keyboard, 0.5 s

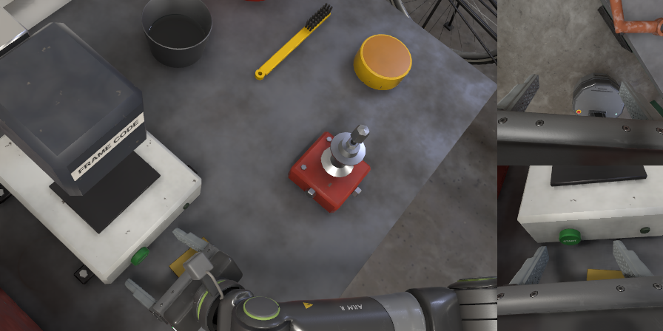R -31 711 131, -61 62 50, 64 0 77, 88. L -106 582 -494, 0 100 0, -7 0 100, 110. Camera 744, 13 92 37, 99 -14 0

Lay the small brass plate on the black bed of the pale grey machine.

R> d40 r10 s3 e2
